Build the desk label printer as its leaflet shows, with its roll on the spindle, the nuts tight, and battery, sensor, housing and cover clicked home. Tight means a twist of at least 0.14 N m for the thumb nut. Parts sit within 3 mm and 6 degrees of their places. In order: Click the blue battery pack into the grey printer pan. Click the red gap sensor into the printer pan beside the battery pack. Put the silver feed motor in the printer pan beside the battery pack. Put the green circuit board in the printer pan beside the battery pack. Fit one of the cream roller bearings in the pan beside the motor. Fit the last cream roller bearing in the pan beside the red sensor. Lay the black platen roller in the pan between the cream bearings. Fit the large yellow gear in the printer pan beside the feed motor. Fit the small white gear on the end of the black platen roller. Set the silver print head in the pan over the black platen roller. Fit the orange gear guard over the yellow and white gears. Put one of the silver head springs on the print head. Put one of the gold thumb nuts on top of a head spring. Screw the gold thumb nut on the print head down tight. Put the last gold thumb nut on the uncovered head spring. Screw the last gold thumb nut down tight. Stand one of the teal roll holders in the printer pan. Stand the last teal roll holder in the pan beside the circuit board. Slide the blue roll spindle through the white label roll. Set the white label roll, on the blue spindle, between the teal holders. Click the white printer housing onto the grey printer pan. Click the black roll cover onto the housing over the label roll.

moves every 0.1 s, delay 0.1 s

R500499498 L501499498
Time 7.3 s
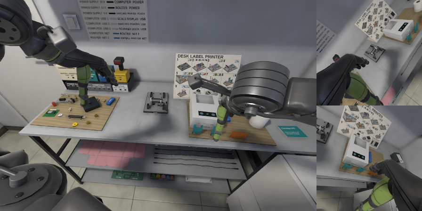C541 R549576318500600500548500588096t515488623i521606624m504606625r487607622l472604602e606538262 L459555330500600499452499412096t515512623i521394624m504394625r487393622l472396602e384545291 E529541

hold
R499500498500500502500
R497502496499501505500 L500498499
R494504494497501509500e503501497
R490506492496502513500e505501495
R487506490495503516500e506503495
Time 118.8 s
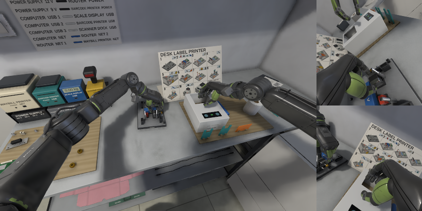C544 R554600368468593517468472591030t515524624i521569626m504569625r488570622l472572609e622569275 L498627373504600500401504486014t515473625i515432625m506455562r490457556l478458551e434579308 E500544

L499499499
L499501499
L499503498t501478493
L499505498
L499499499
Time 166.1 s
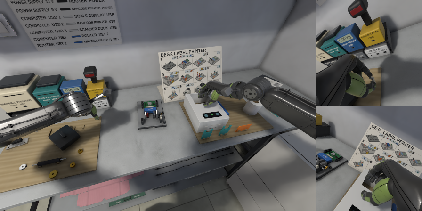C544 R554600368468593517468472591030t515524624i521569626m504569625r488570622l472572609e622569275 L430616354505599514561508421005t516467624i516439625m507455563r490458556l478458551e382569278 E500544

L553502505502513499500e520505524
L552501505502514499500e522506523
L552502505503515498500e524508521
L551504504503515498500e522508518
L548505504502516498500e521507516
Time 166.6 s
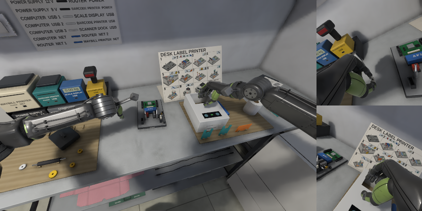C544 R554600368468593517468472591030t515524624i521569626m504569625r488570622l472572609e622569275 L460618357511598516538510408005t516467624i516439625m507455563r490458556l478458551e393573290 E500544

L544506504502516498500e519507513
L535507503502514498500
L525507502502511498500
L515506501502507498500
L507505500501503499500
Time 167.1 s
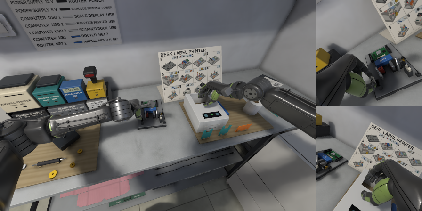C544 R554600368468593517468472591030t515524624i521569626m504569625r488570622l472572609e622569275 L479621359517597515515512402005t516467624i516439625m507455563r490458556l478458551e403577297 E500544

L502503499
hold
hold
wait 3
L498499499
L497499499
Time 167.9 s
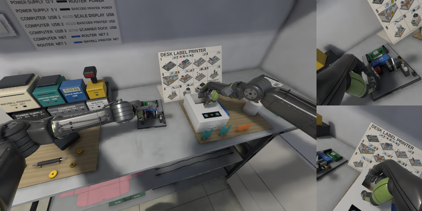C544 R554600368468593517468472591030t515524624i521569626m504569625r488570622l472572609e622569275 L481623359519597515513513402005t516467624i516439625m507455563r490458556l478458551e404578297 E500544

hold
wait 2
L500500499
L500501498500498499500
L499502497500497499500
L498502498
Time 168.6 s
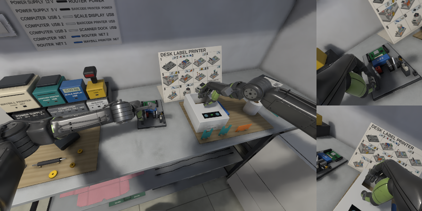C544 R554600368468593517468472591030t515524624i521569626m504569625r488570622l472572609e622569275 L480624359519597515514513402005t516467624i516439625m507455563r490458556l478458551e404578296 E500544

L498502498500499501500
L498501499499499503500
L500500499499499505500
L502499499499499508500
L503499499499499510500
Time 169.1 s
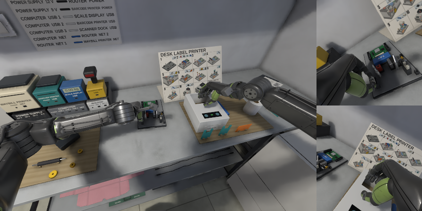C544 R554600368468593517468472591030t515524624i521569626m504569625r488570622l472572609e622569275 L480625358515598515516513402005t516467624i516439625m507455563r490458556l478458551e405579297 E500544

L503498499499498510500
L502499499499498509500
L502499498498499505500
L501499497496500502500e504495504
L500499499494500500500
